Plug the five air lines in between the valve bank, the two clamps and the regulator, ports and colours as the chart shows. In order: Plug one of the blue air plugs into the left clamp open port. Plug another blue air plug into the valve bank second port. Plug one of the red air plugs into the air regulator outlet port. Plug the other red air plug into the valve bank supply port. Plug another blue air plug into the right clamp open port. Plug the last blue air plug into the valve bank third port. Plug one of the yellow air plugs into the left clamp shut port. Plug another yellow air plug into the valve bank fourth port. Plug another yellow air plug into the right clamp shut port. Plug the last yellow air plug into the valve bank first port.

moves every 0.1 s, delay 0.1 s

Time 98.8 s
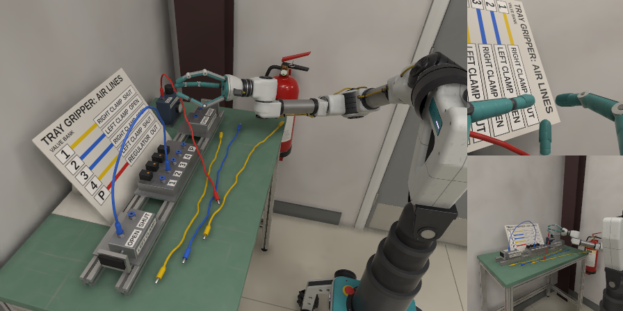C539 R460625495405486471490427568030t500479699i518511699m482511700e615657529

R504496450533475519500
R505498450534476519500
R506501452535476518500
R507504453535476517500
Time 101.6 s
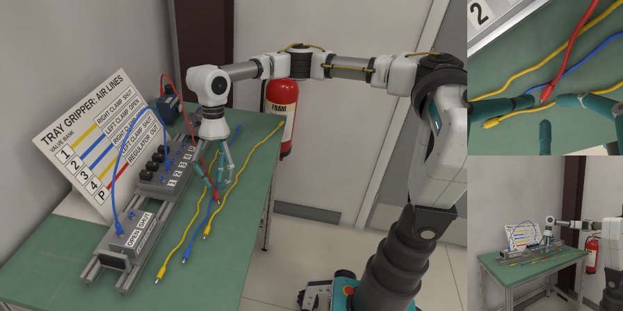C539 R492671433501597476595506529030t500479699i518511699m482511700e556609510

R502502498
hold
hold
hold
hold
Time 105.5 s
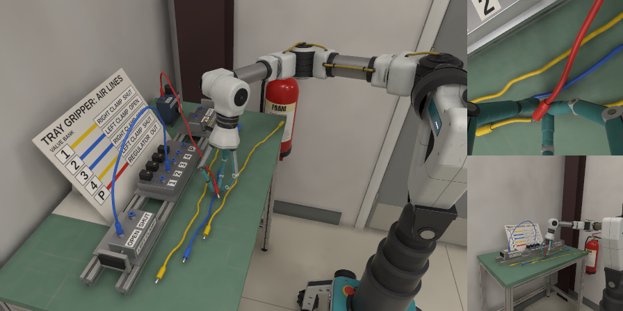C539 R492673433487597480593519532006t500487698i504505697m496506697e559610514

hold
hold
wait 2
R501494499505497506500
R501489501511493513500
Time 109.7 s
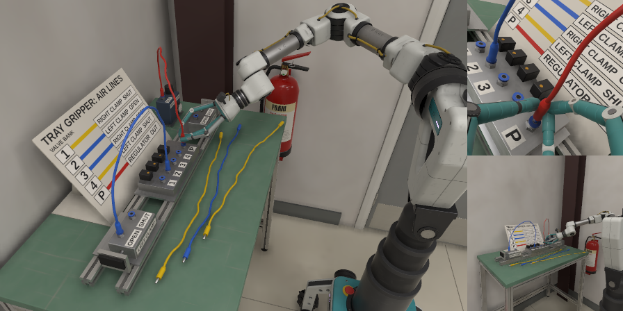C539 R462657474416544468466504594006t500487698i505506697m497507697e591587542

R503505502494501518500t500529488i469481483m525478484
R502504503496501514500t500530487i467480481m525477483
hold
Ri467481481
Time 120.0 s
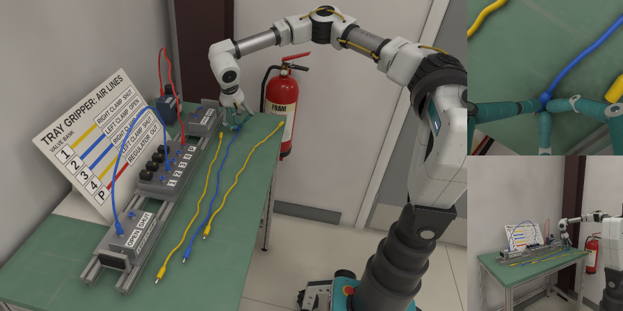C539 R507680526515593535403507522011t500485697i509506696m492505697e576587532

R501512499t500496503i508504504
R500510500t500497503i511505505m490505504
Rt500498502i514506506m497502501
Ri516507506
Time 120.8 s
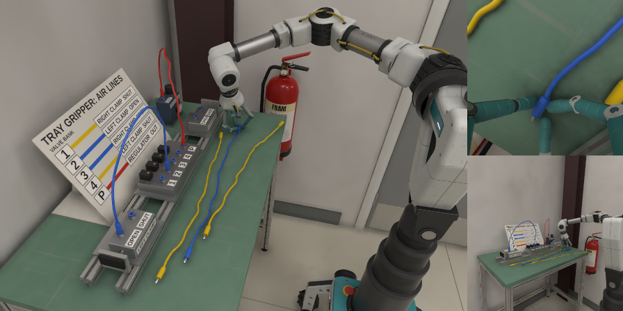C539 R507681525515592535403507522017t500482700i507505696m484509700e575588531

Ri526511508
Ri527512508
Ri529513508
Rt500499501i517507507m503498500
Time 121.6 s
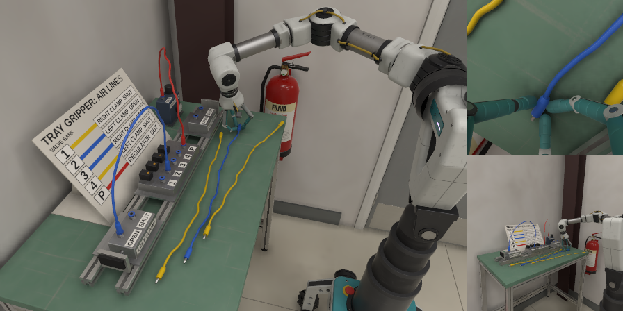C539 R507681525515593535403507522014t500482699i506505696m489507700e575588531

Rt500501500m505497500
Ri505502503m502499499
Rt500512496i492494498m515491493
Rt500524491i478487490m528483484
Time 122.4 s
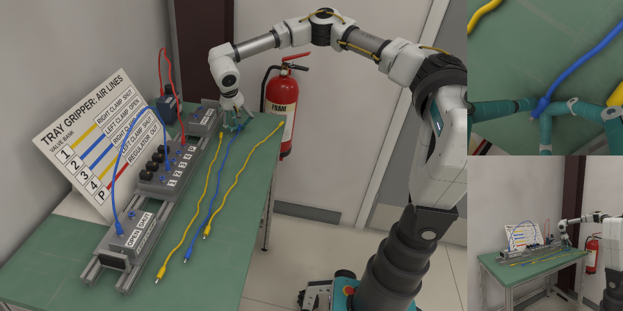C539 R507682525515592535403507522005t500484697i503504695m496504697e575588531

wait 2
R500497498499503502500
R498485496498508505500
R496470492497518510500
R494456488496528515500t500525491i476484487m529481483
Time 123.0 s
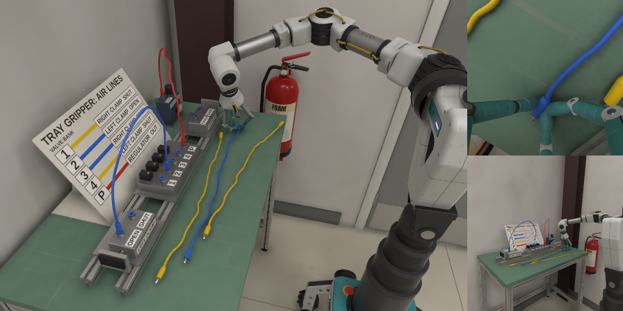C539 R506679525514594532405504530005t500485697i503504695m496504698e577587533

R493449484495535519500t500520494i483488492m522485488e515480508
R491449482495538520500e515480507
R489450481496539520500e512482505
R488452480497539520500e509485503
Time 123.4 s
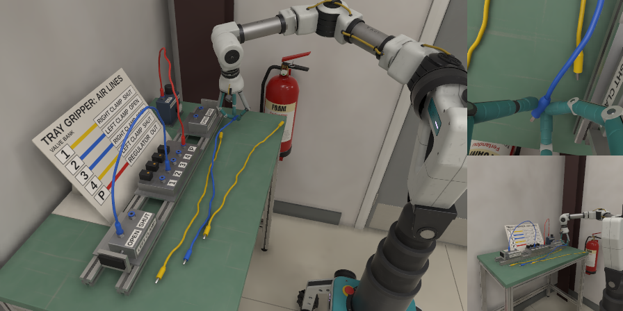C539 R503665520506597524421489561006t500485698i503504696m496504698e580582535

R487455480498538519500e505485500
R486458480500537519500
R486462479501537518500
R485466479503536518500
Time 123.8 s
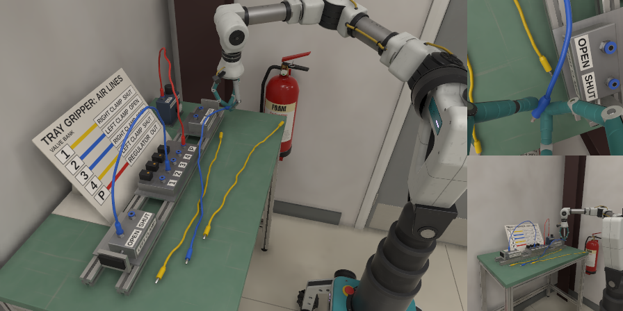C539 R498650514494597523458477588006t500485698i504504696m496504698e583576535

R483472480504535518500
R481476480506534518500
R480484481508533518500
R478491483511531519500
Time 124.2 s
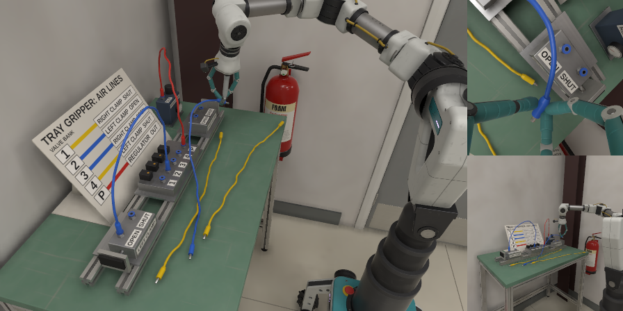C539 R491641508486594531500469595006t500484698i504504696m496504698e580571531

R477502486514528522500
R477511490516523525500
R479519495516517529500
R482523500515512532500
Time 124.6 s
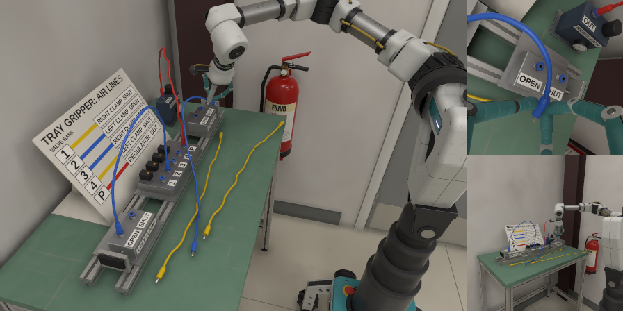C539 R483642505476583550537460584005t500484698i504504696m496504698e571568523

R486522504512508535500e495510499
R489519507508505538500e499512504
R491515509504504539500
R491512510501503540500
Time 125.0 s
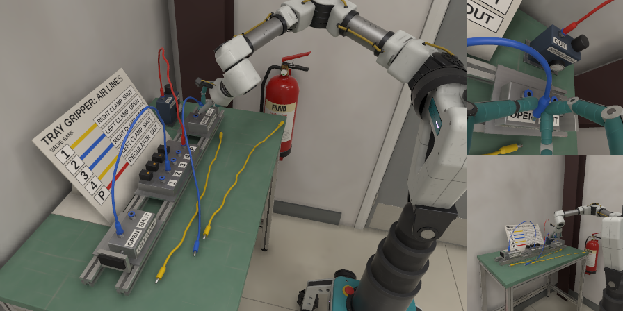C539 R476648509450558564562472573005t500484698i504504696m496504698e569571522

R490510511498502535500
R488510512497502529500
R491506509498501519500
hold
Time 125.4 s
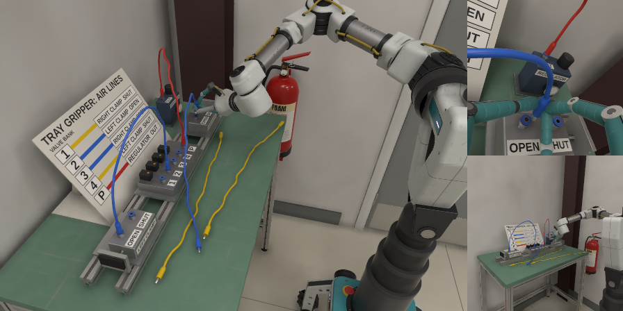C539 R471650513436541565569495572005t500485698i504504696m496504698e570577525

hold
R500499499500500501500
hold
hold
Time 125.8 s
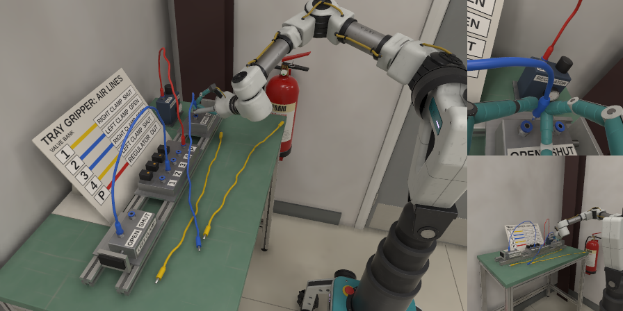C539 R471650513433538564569499572005t500485698i504504696m496504698e570579526

hold
hold
hold
hold
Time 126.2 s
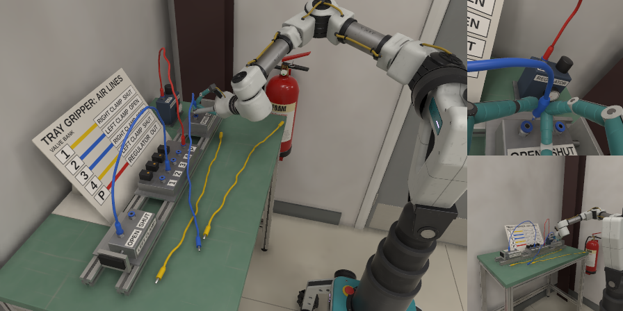C539 R470651513433538564569499572005t500485698i504504696m496504698e570579526

R502501499496500500500
R503503499492500500500
R503505499491500500500
R503505499492500500500
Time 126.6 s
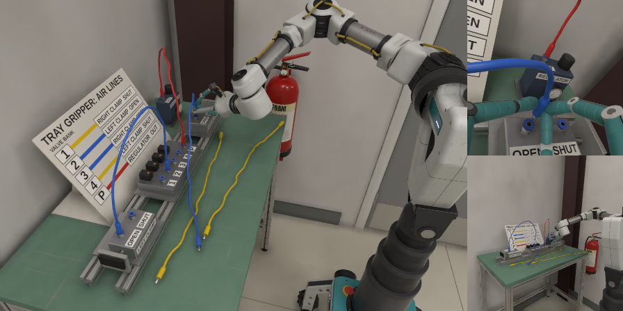C539 R471652513434541563569503572005t500485698i504504696m496504698e571579527

R501504498
hold
R501499499499500500500
hold
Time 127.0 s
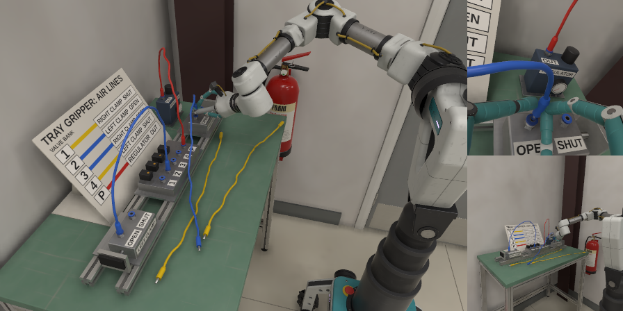C539 R471654513434544560569507572005t500485698i504504696m496504698e573580528

hold
hold
R500499498
hold
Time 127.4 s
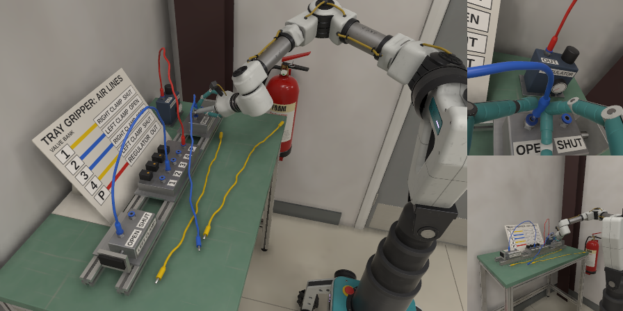C539 R471653513434545560569507572005t500485698i504504696m496504698e573580529

hold
hold
R501500498
R501501498501500500500
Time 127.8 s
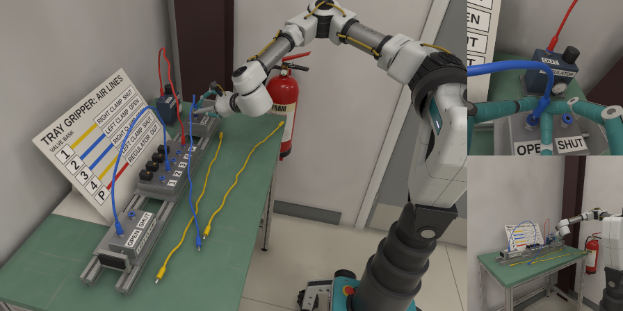C539 R471653513434545560569507572005t500485698i504504696m496504698e573580528

R500504498
R500507498
R501509499m522485488
R502510499t500522492i480487490m524484487
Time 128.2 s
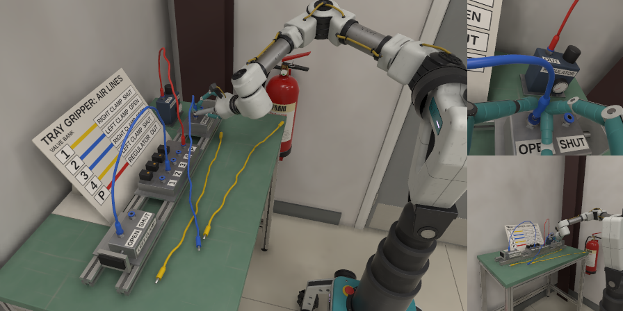C539 R471655513433544560569506572005t500485698i504504696m497505698e572581528

R502509500t500525490i476485487m527482484
Rt500528488i472483484m530480481
Rt500529488i470482483m531479480
R501504500
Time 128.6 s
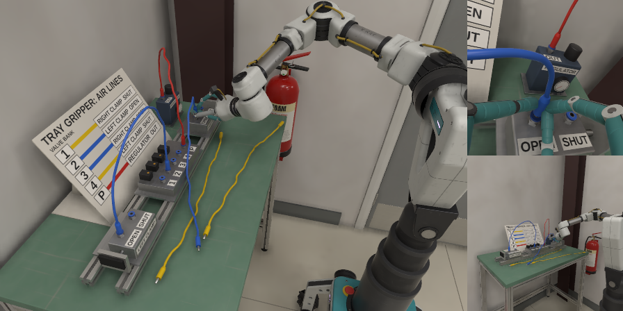C539 R471656513433543560569507572005t500485698i505504696m498505697e572582528

hold
hold
R502505501
R503507502
R503510502
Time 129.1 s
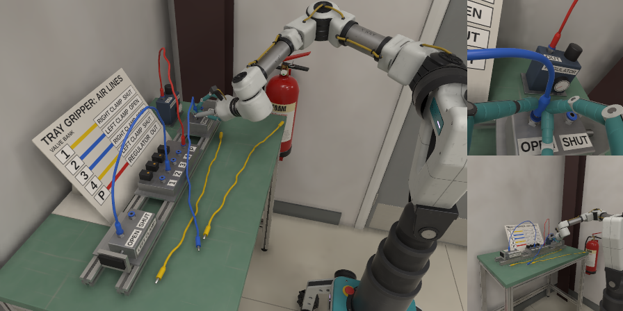C539 R471656513433543560569507572005t500485698i505504696m498504697e572582528

R503512502
R503512502
R503512502
hold
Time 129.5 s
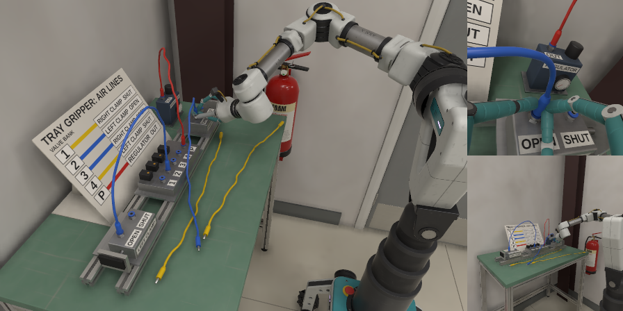C539 R471658513433543560569507572005t500485698i506504696m499504697e572583528

hold
R502503501
R502498500
R501496500
R501495500
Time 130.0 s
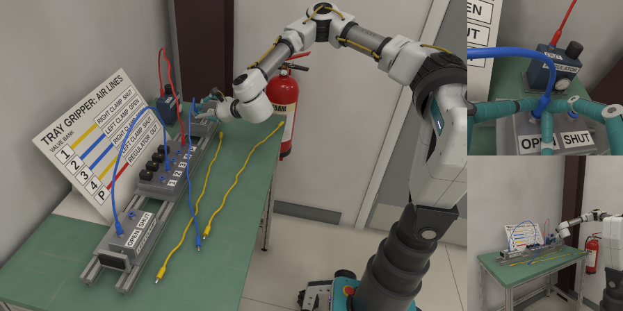C539 R471658513433544560569507572005t500485698i505504696m498504697e572583528

R502497500
R502500500
hold
hold
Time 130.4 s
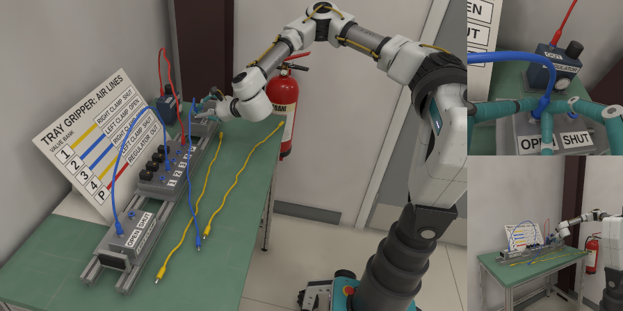C539 R471657513433544560569506572005t500485698i505504696m498504698e572583528

hold
Rt500515495i485491493m516489491
Rt500500501i500500501m500500501
Rt500499500i501500500m499500500
Rt500499500i501501500m499501500
Rt500499499i501501499m499501499
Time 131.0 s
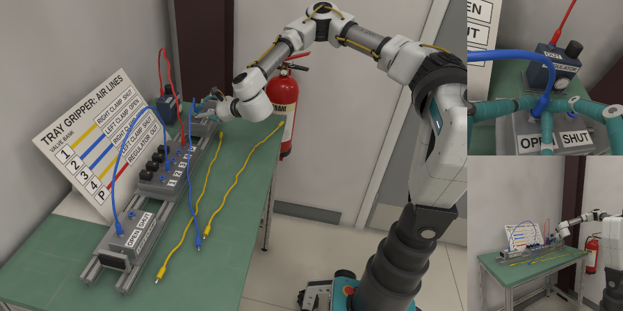C539 R471657513433544560569506572009t500482699i506505697m496505699e572583528

R501500500t500499499i502501500m499501499
Rt500495500i508504501m491504500
Rt500493501i509504502m488505501
Ri508504502m489504501
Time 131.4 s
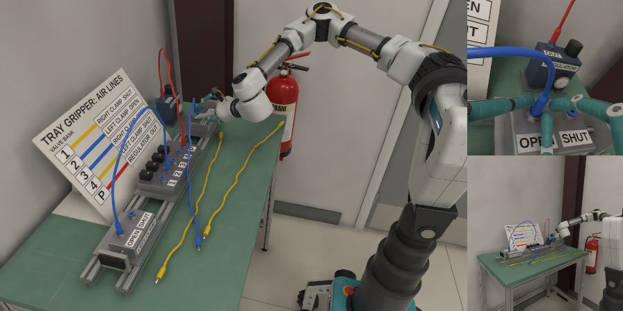C539 R471658513434544560569506572019t500478698i512507697m492507698e572583528

Rt500499501i505502502m489503502
R505497495t500503500m489503502e499498498
R512493488t500504501m488504503e500493499
R520488475497496500500t500503500m487504502
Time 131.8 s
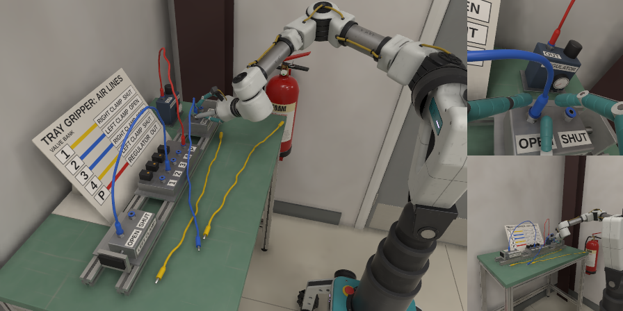C539 R473657512434544560569506572030t500477699i518510699m483511699e572582528

R527484461490490500500m491502501
R528484448482483498500m500499500
R526490438476478495500m505498499
R520497431471478492500
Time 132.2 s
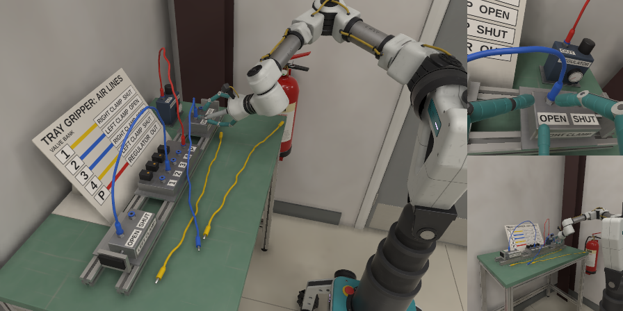C539 R480654500428552546561514578033t500478699i518510699m476512700e577579531

R514503428468480488500e523501514
R508507426466484484500e509503507
R503509425465488482500m501500500e498506501
R500511425465492479500
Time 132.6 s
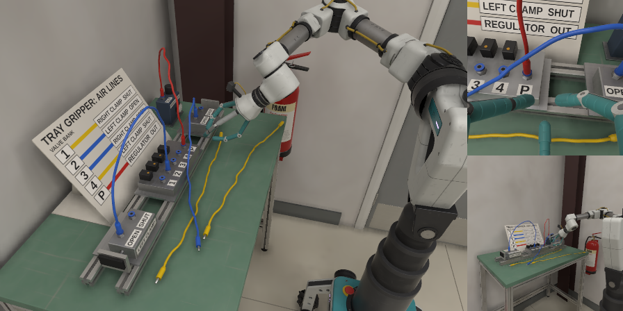C539 R485657471432574505547538580031t500478699i518510699m481511699e584579536

R497512426465496477500
R494513425466500475500
R492514424467503473500
R491513423470506472500
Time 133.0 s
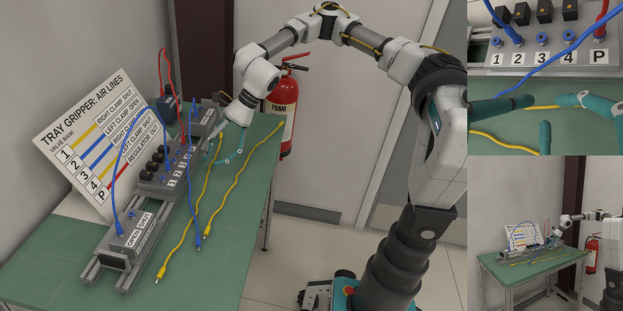C539 R485663445455585474559550564030t500478699i518510699m481511699e574586531

R491512422474509472500
R491510420480512472500e453524451
R491508419486516471500
R491507419493519471500
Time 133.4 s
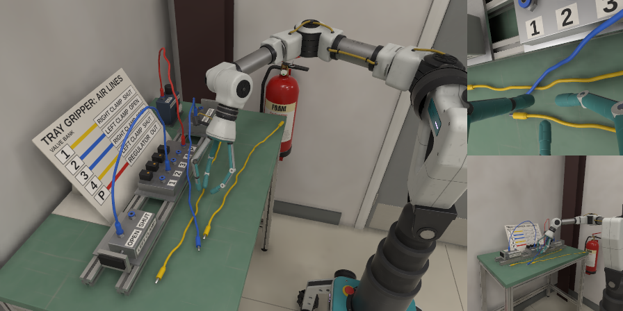C539 R484666422476587457578543545030t500478699i518510699m481511699e563594520

R492506420499522471500
R493508430503522474500
R495511446505519480500
R497512466504514487500
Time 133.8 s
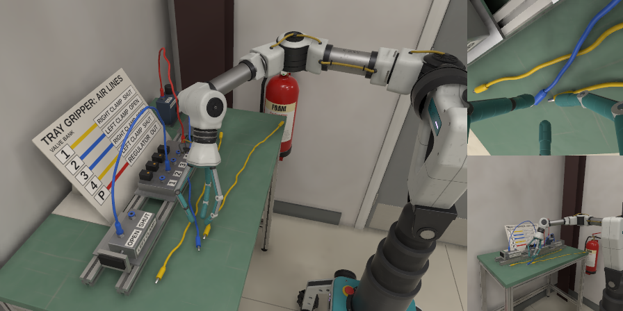C539 R482670396497591460597513521030t500478699i518510699m481511699e545595490

hold
hold
R501500499
hold
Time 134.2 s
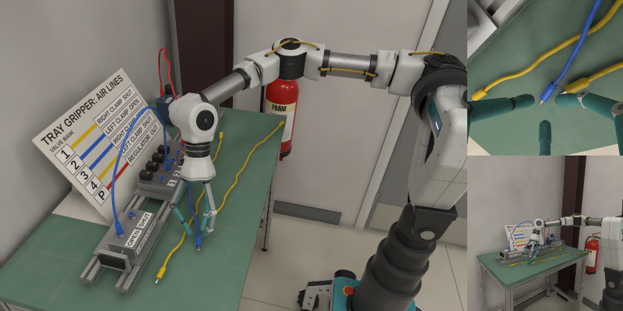C539 R481672392500592461599507515030t500478699i518510699m481511699e543596485

hold
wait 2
R502502491505500501500
R503505484509500501500t500508498i490495497m509495497
R503510480510500502500t500502500i498499500m501499500
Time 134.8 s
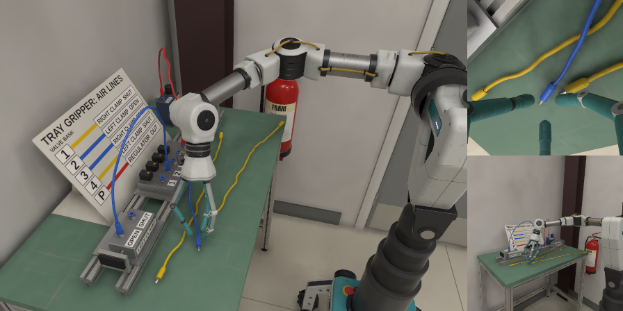C539 R482673391499593463599507515030t500479699i518510699m481511699e542595482

R503513483508500501500t500504499i494497499m505497499
R502514491505500501500t500513496i483490494m517490494
R501512495t500501500i498499500m502499500
R495508498t500495503i508504503m494504503
